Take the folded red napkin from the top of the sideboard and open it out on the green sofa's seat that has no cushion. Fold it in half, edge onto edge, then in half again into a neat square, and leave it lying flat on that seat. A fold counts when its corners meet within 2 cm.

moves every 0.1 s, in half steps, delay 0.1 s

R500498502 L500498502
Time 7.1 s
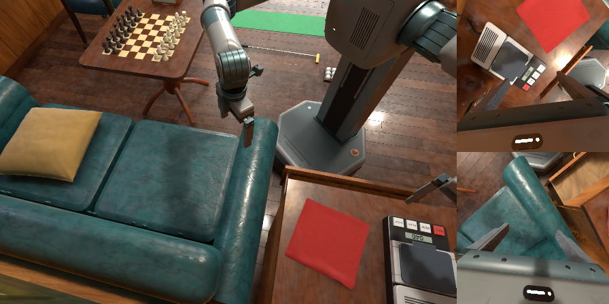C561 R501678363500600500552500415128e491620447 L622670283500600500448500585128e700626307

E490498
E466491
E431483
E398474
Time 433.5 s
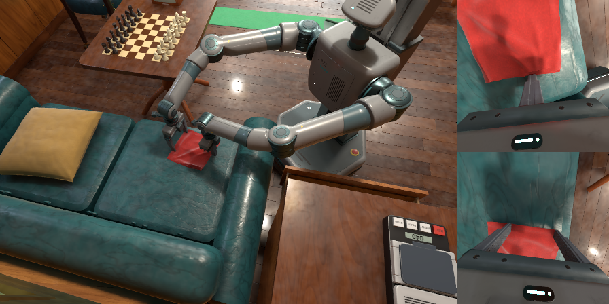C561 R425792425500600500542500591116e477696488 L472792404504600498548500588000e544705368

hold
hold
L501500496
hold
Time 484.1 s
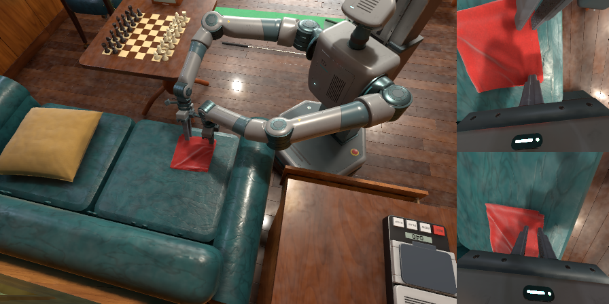C561 R437789428497591459521541589025e478691523 L468789420496600501522500598000e541704376

L491480485
L495486491
hold
hold
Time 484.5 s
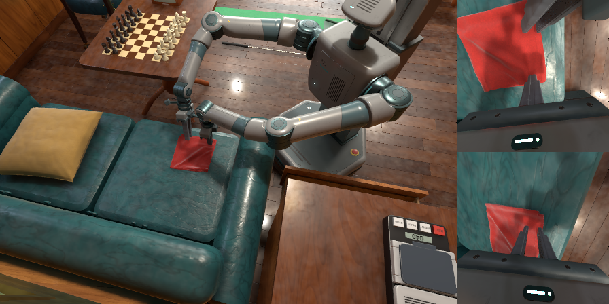C561 R437789428497591459521541589025e478691523 L466786418496600501522500598000e541703376

hold
hold
R502496501 L501488498500500500510
R502490501 L502478494500500500525e497486500
R502480501e498494499 L502458488e495472496
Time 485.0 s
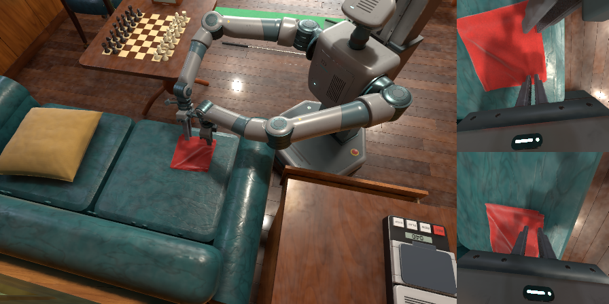C561 R437789428497591459521541589025e478691523 L466785418496600501522500598025e541702375

R504468501500502500513e502486504 L501444483500500500527
R511454506e504472511 L500424469500500503500
R520444514500502503521 L500416456502500504531
R529434521 L500406440501500506500
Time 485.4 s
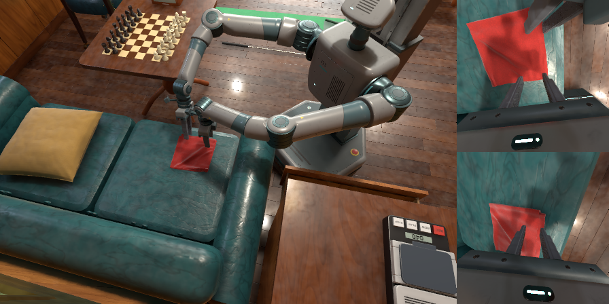C561 R438784429496591459522541589060e479687525 L466775414495600501522500598081e542695371

R535424526501502506520 L499402432502500507523
R544420531 L500404430502500507500
R553418536501502506519e524450559 L504410436502500507509e525450445
R565416541e530464571 L509422448502500507500e524454449
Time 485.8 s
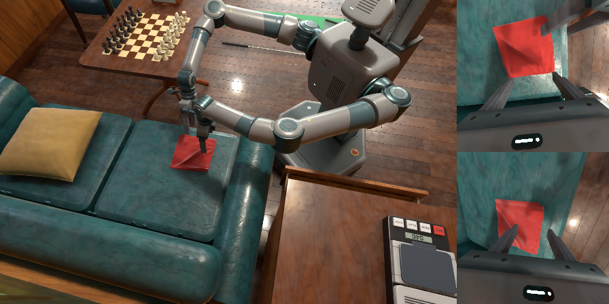C561 R445770435493591459522541588099e482680534 L466759402491600502522500598114e546686361

R577414545499502504520e533478579 L510432459501500508510
R583414547497502503500e538486586 L512440466501500508500
R583416547496502505509 L513446469501500508504
R572426541 L512452473502500507500
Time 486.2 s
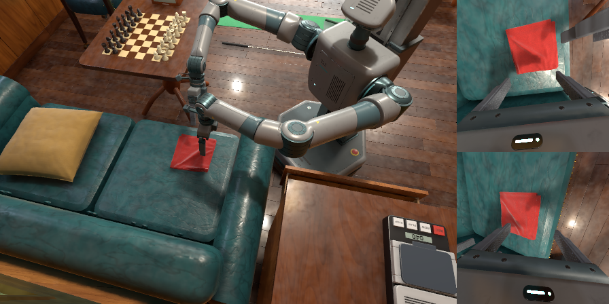C561 R456759441490590458522543588128e488676548 L467751397487599502522501598127e550680354

R557442531 L509462479
R536464519 L507476488
L505488494502500501500
hold
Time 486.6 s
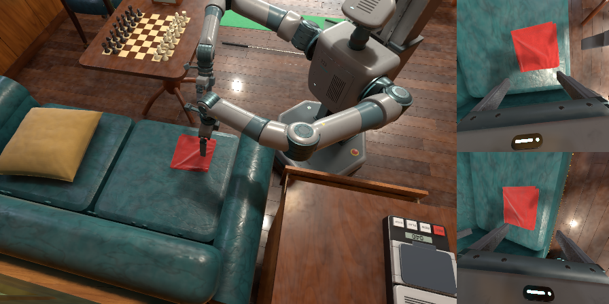C561 R463751445489590458522544587128e492675555 L468746395485599503522500598127e552677350

hold
hold
hold
hold
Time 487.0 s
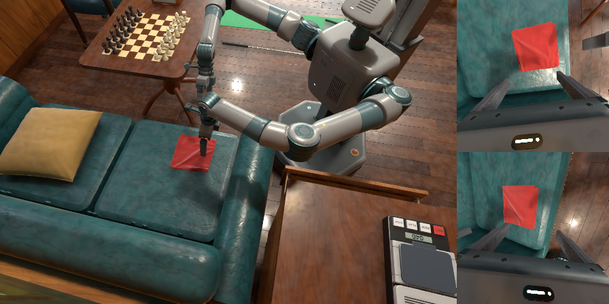C561 R463751445490590458522544587128e492675555 L468746395485599503522500598127e552677350

hold
hold
hold
hold
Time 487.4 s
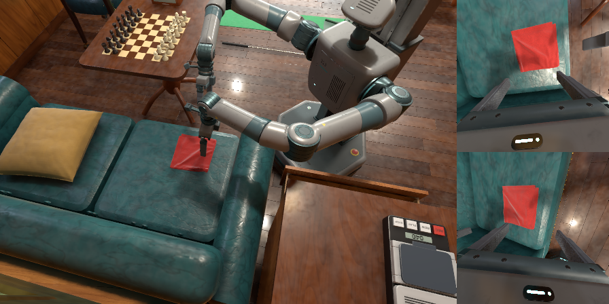C561 R463751445490590458522544587128e492675555 L468746395485599503522500598127e552677350

hold
hold
hold
hold
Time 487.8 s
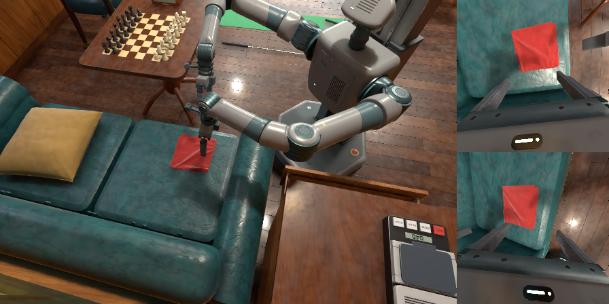C561 R463751445490590458522544587128e492675555 L468746395485599503522500598127e552677350

done
